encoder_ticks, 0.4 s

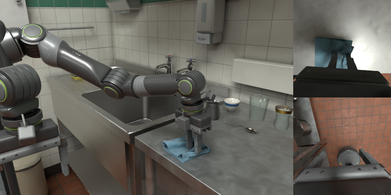R joints 65 -23 54 -3 -115 32, 592 94 992, 0 0 -100, 0 -100 0, 110. L joints 48 41 47 29 -98 70, 627 538 920, 4 6 -100, 100 -7 4, 28. Torso joints 734. Camera 1058 48 1307, -77 55 -32, 59 80 -3
2792,1790,2659,2015,735,2412,110,2593,2514,2581,2373,932,2844,28,734

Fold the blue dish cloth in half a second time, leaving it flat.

2793,1790,2657,2015,736,2412,110,2589,2513,2578,2375,937,2841,18,734
